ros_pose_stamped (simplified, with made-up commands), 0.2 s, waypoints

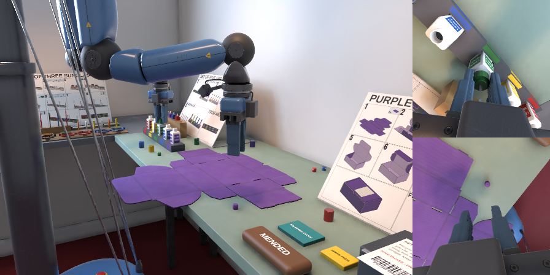R 337 -412 147, 0 0 -100, -77 -64 0, 30. L 402 279 91, 0 0 -100, -62 79 0, 23. Base. Camera -81 -1070 366, 44 86 -24, 89 -46 -1
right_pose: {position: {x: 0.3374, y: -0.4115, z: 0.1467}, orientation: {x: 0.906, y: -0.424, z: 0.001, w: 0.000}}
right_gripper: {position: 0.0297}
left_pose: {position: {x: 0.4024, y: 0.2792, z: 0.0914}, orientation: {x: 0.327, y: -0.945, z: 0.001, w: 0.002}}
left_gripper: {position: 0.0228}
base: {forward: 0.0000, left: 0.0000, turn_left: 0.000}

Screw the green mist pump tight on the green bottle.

right_pose: {position: {x: 0.3374, y: -0.4114, z: 0.1468}, orientation: {x: 0.906, y: -0.424, z: 0.000, w: 0.000}}
left_pose: {position: {x: 0.4022, y: 0.2792, z: 0.0914}, orientation: {x: 0.328, y: -0.945, z: 0.003, w: 0.001}}
left_gripper: {position: 0.0000}
base: {forward: -0.0001, left: 0.0002, turn_left: 0.000}
